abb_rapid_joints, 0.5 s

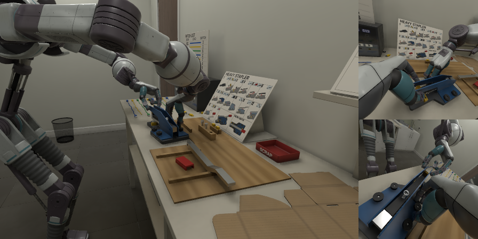R joints 113 38 -113 87 132 -63 -92, 661 -117 43, -3 -1 -100, -55 84 1, 33, tips 21 31 153, 34 85 154, 9 85 154. L joints 84 54 -92 135 8 -54 128, 560 -3 103, 11 -69 -71, -99 -16 0, 17, tips 21 -32 153, 23 -84 155, 9 -55 93. Torso joints 466. Camera 534 -1143 385, 14 95 -30, 99 -14 0
T_ROB_R: MoveAbsJ [112.9,38.3,-113.2,87.4,131.6,-62.8,-92.2], vmax, fine, tool0;
T_ROB_R: g_MoveTo 33.2;
T_ROB_R: Set_thumb [21.1,31.2,153.2];
T_ROB_R: Set_index [33.6,84.9,154.4];
T_ROB_R: Set_middle [9.4,84.8,154.4];
T_ROB_L: MoveAbsJ [84.1,53.8,-92.2,134.5,7.6,-53.5,128.1], vmax, fine, tool0;
T_ROB_L: g_MoveTo 17.3;
T_ROB_L: Set_thumb [21.3,-31.7,153.2];
T_ROB_L: Set_index [22.9,-84.1,154.7];
T_ROB_L: Set_middle [8.6,-54.6,93.1];
Set_torso [466.5];

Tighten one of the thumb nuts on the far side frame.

T_ROB_R: g_MoveTo 18.2;
T_ROB_R: Set_thumb [21.3,39.5,153.2];
T_ROB_R: Set_index [33.6,77.4,154.4];
T_ROB_R: Set_middle [9.4,75.7,154.4];
T_ROB_L: g_MoveTo 16.6;
T_ROB_L: Set_thumb [21.5,-31.2,152.8];
T_ROB_L: Set_index [22.8,-83.4,154.7];
T_ROB_L: Set_middle [8.6,-54.5,93.1];
